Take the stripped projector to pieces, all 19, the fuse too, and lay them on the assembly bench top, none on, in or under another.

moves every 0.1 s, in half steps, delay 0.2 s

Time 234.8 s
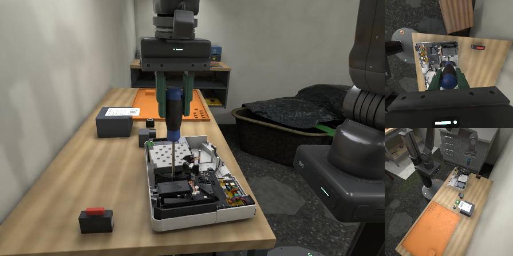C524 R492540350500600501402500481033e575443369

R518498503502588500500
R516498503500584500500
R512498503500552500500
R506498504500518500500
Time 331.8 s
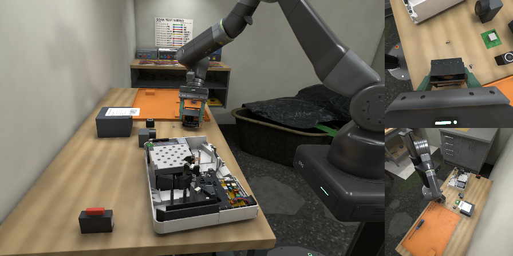C524 R500588461492587451401500515068e550472437

R502498500476500504500
R500498500480500504500
R502498502482500503500
R502498500482500503500
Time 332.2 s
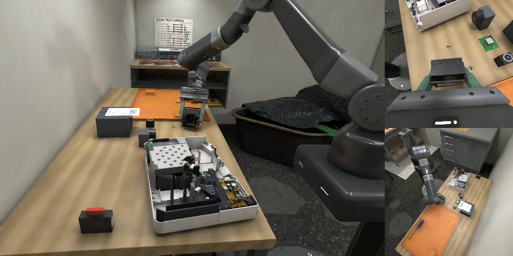C524 R500588461490577437401500515068e549478444

R502498500482500503500
R502496500484500503500
R504498498486500503500
R502498498492500501500
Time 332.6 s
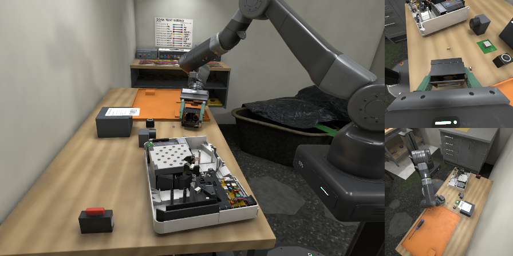C524 R500588461489568427401499515068e549483449

hold
hold
hold
R502500498
R500502498
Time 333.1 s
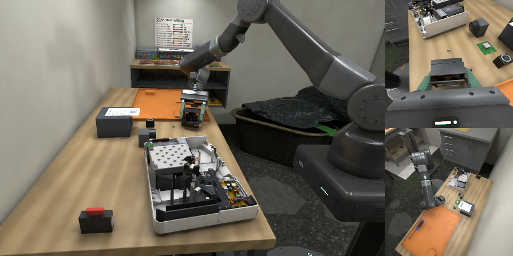C524 R501588461489564424401500515068e549486451

R500504498
R502504498
hold
hold
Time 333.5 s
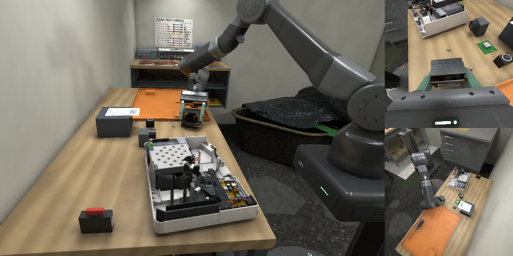C524 R500589461489564424401500515068e548486451

R502500500
R504502500
hold
hold
R504500498500500500514
R504500498500500500513
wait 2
R502498498
